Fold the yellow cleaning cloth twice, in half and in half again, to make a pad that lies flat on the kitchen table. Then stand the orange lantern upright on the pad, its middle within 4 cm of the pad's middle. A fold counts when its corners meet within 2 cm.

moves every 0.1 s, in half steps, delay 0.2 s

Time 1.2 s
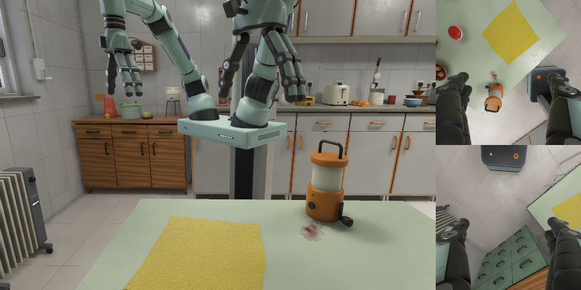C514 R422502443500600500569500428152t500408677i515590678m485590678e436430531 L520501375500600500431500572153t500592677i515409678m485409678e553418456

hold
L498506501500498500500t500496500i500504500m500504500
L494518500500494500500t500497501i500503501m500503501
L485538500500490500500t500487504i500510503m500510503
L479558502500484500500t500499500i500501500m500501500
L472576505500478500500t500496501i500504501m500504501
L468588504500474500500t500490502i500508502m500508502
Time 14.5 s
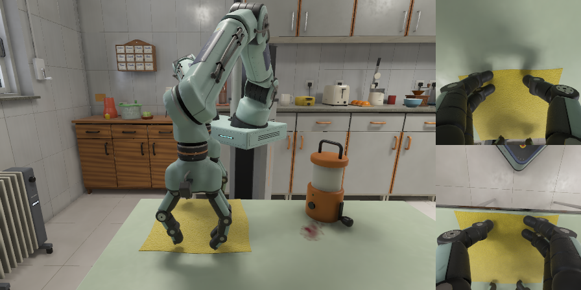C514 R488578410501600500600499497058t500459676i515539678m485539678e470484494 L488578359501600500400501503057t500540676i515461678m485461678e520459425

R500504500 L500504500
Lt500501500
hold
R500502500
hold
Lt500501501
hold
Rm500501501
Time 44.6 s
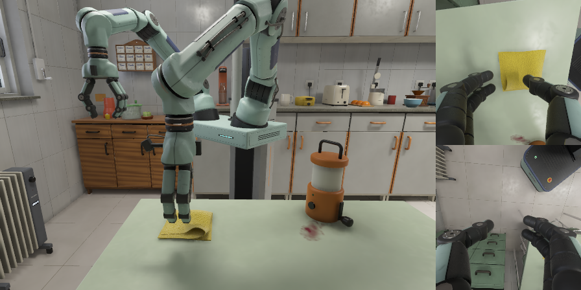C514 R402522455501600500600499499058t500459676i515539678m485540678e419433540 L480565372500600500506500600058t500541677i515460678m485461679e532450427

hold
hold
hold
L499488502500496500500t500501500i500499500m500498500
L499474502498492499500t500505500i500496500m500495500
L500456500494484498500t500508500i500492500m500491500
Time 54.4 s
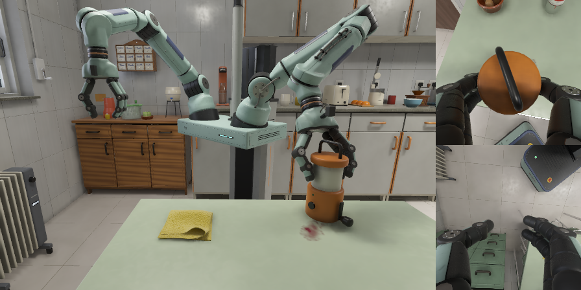C514 R402522455501600500600499499058t500459676i515539678m485540678e419433540 L572554394510585449402500480078t500553676i515453678m485453678e624447475

Lt500495500i500505500m500505500
Lt500500501i500505500m500501500
Lt500501500i500505500
Lt500491499i500506499m500507499
Lt500479496i500512497m500514497
Lt500470493i500519495m500521495
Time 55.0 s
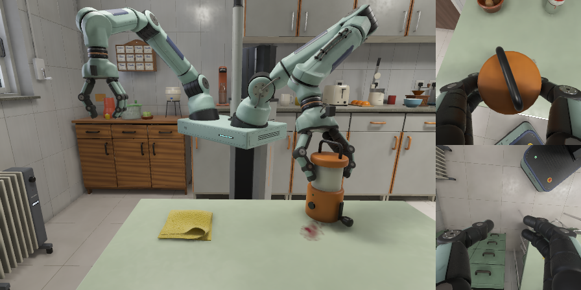C514 R402522455501600500600499499058t500459676i515539678m485540678e419433540 L572554394510585449402500480067t500549677i515461678m485458678e624447475

hold
Lt500471493i500521495m500522495
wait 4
L501498502
hold
hold
hold
L498492499e503502505
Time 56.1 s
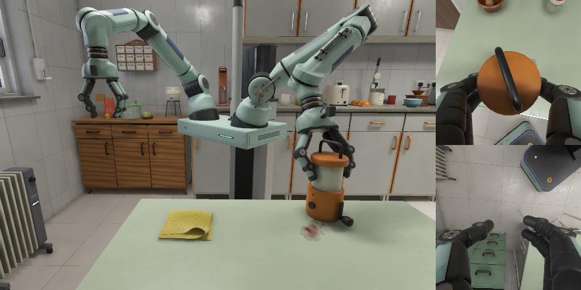C514 R402522455501600500600499499058t500459676i515539678m485540678e419433540 L572554394510585449402500480063t500546676i515462678m485459678e624447475

L498484499e508506508
L494470500e511508511
L487458501e511508511
L475444499e506504508
L464438496500504500500
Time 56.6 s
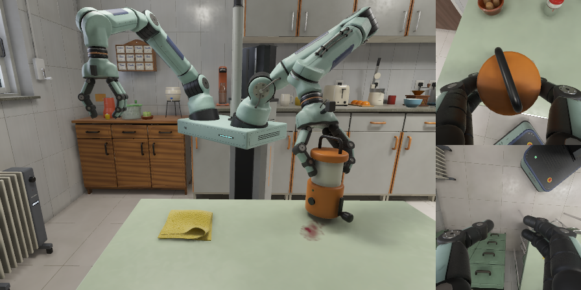C514 R402522455501600500600499499058t500459676i515539678m485540678e419433540 L572550394510585449402500480062t500545676i515463677m485459678e626448476

L448446494500508500500
L432458491500512500500
L418472488500518500500
L410486487500522500500
L404494488500524500500
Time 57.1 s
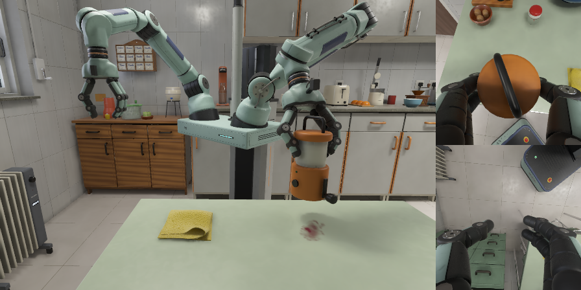C514 R402522455501600500600499499058t500459676i515539678m485540678e419433540 L558537392507586449401500487062t500545676i515463677m485459678e623445475

L401496489500526500500
L401496489499526502500
L401496489499526502500
L402496487499526502500e460518441
L402496487499526502500
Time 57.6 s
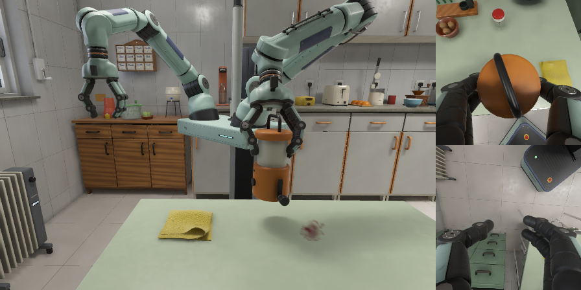C514 R402522455501600500600499499058t500459676i515539678m485540678e419433540 L532537389495586449400500510062t500545676i515463677m485459678e612444459

L402496487499526502500
L401496489500528500500
L403498490500526500500
L410502489499522502500
L420510490499518502500
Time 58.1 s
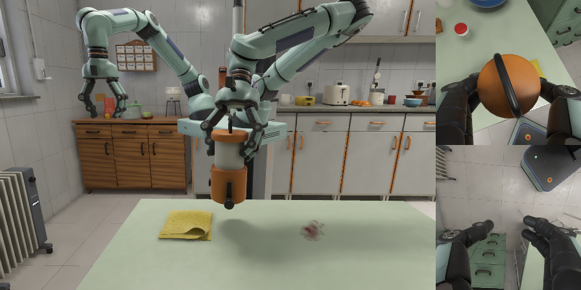C514 R402522455501600500600499499058t500459676i515539678m485540678e419433540 L507537385484586451405501532062t500545676i515463677m485459678e599448443

L429518493499512502500
L443524495499506502500
L459524497
L474518497
L484512500
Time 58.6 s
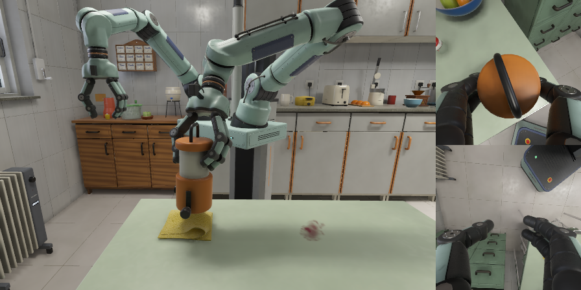C514 R402522455501600500600499499058t500459676i515539678m485540678e419433540 L485542383477586454411500545062t500545676i515463677m485459678e586456431

hold
L500498500500502500500
L502496501
hold
hold
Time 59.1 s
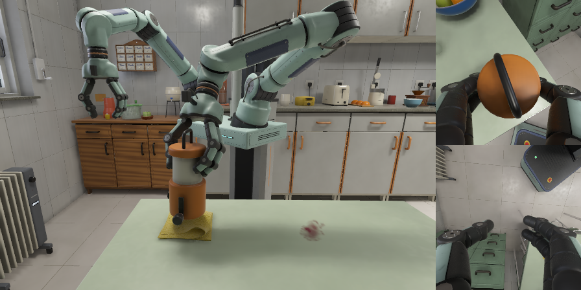C514 R402522455501600500600499499058t500459676i515539678m485540678e419433540 L482545382477586454411500545062t500545676i515463677m485459678e582459427

L500500500
L500504500
L500510500
L501516498
L501518498
L501516498
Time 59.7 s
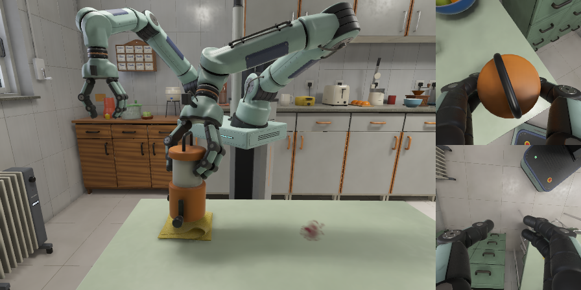C514 R402522455501600500600499499058t500459676i515539678m485540678e419433540 L482547382477586454411500545062t500545676i515463677m485459678e582460427

L499514502
L499510502
L500508500
L502506501
L501504502
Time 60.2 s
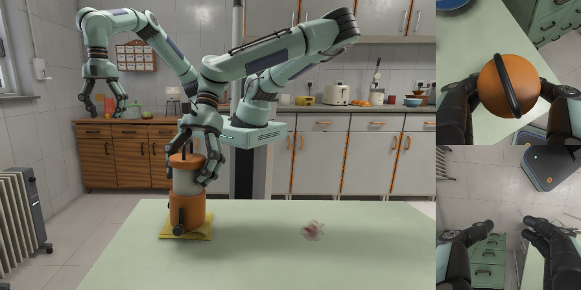C514 R402522455501600500600499499058t500459676i515539678m485540678e419433540 L482551382477586454411500545062t500545676i515463677m485459678e582463425

L499502502
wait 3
L499502502t500486497i500509498m500512498
Lt500500501i500501500m500501500
Lt500501500i500499500m500499500
L502502501
Lt500500499i500499500m500499500
Lt500501500
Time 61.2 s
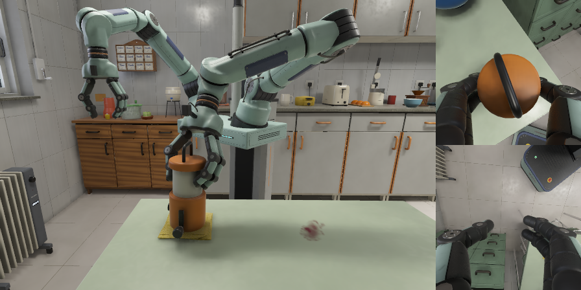C514 R402522455501600500600499499058t500459676i515539678m485540678e419433540 L482552382476586454411500545064t500547677i515462678m485458678e582464425

Lt500504500i500495500m500495500
Lt500509500i500487500m500490500
Lt500511500i500481500m500488500
Lt500512500i500482500m500488500
Lt500511500i500487500m500489500
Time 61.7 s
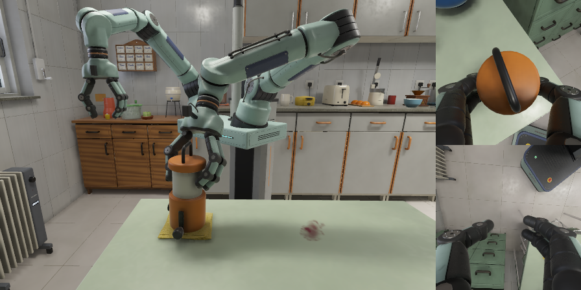C514 R402522455501600500600499499058t500459676i515539678m485540678e419433540 L482553382477586454411500545074t500551676i515456678m485453678e582464425

Lt500511500i500491500m500489500
Li500494500m500491500
Lt500504500i500496500
Lt500501500
Lt500499500
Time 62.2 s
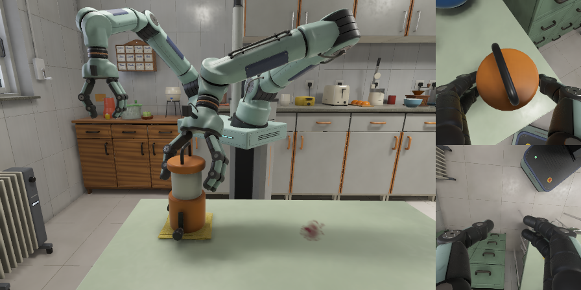C514 R402522455501600500600499499058t500459676i515539678m485540678e419433540 L482553382477586454411500545110t500568676i515436678m485436678e582464425

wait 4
L501492504
L504484509
L506474514
L511464520
L514454525
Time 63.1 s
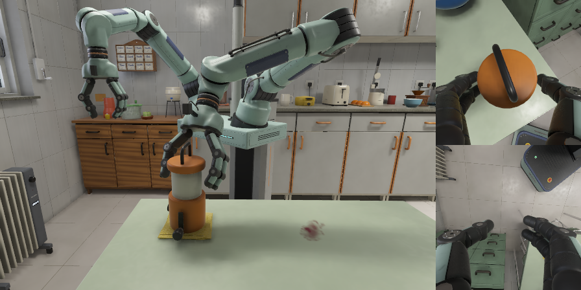C514 R402522455501600500600499499058t500459676i515539678m485540678e419433540 L482551382476586454411500545111t500568676i515434678m485434678e582463425

L515448529
L514444531
L514442531
L514442531
L515438529
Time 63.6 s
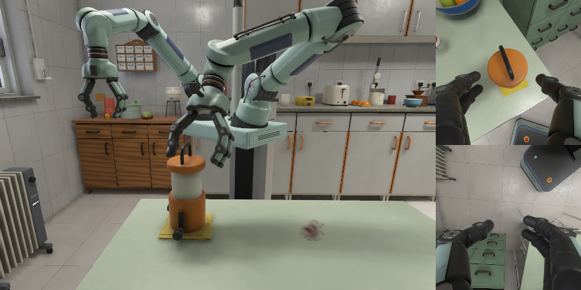C514 R402522455501600500600499499058t500459676i515539678m485540678e419433540 L486540388476585454411500545111t500568676i515434678m485434678e587453432

L515434529
L515430529
L513436527
L511444522
L508458517
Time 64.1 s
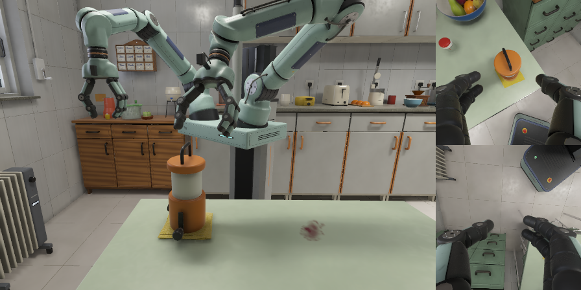C514 R402522455501600500600499499058t500459676i515539678m485540678e419433540 L490521397476585454411500545111t500568676i515434678m485434678e592442443

L506472510
hold
L500498500
L500500500
hold
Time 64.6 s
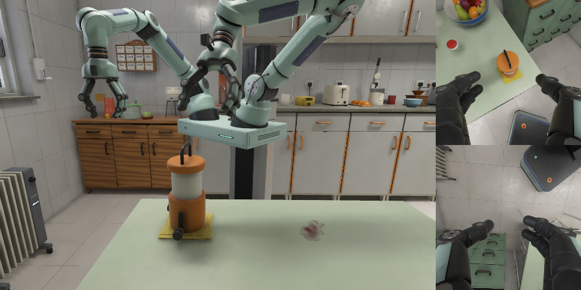C514 R402522455501600500600499499058t500459676i515539678m485540678e419433540 L492511401476586454411500545111t500568676i515434678m485434678e595437449

hold
hold
hold
hold
hold
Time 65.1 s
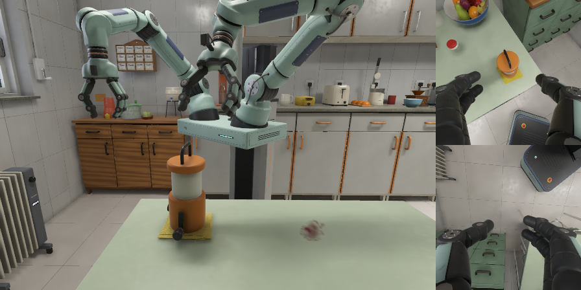C514 R402522455501600500600499499058t500459676i515539678m485540678e419433540 L492512401477586454411500545111t500568676i515434678m485434678e595437449

hold
hold
hold
hold
hold
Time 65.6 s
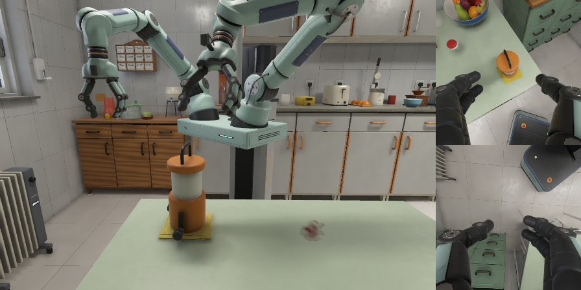C514 R402522455501600500600499499058t500459676i515539678m485540678e419433540 L492512401477586454411500545111t500568676i515434678m485434678e595437449

done
